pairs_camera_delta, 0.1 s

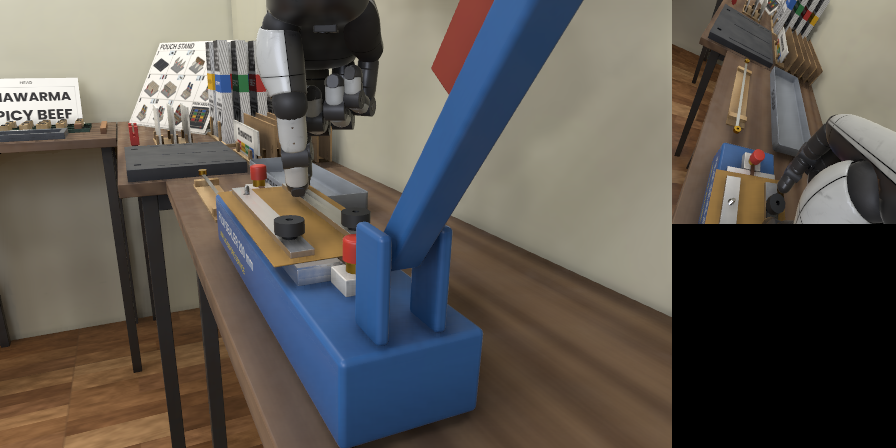R -36 -56 512, 0 95 30, 4 -30 95, 18, tips 22 40 176, 22 96 178, 9 63 96, -14 58 85, -31 57 77. Base. Camera 205, 0 -95 -31

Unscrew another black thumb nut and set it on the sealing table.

position x=+0 y=+0 z=+0 grip=+1 thumb thumb_x=-1 thumb_y=-1 thumb_z=+0 index index_x=+0 index_y=+0 index_z=+0 middle middle_x=+0 middle_y=+0 middle_z=+3 ring ring_x=+0 ring_y=-1 ring_z=+6 little little_x=+0 little_y=-2 little_z=+5 | base forward=+0 left=+0 turn_left=+0.0
